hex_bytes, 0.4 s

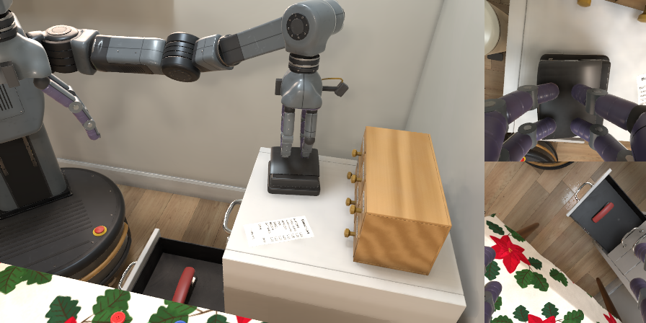R -343 379 540, 0 100 0, 85 0 52, 151, tips 22 -87 176, 22 87 176, -22 87 176, -22 -87 176. L 118 514 705, -2 99 -13, -7 -13 -99, 13, tips 22 16 176, 22 -17 176, -22 -20 176, -22 16 176. Camera 1048, 0 62 79, 100 0 0

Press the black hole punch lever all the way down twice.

8008027FC80080080100080080080080080080080080080080080080080F7B48C8800800801EBF8008008008008008008008217FD800800800
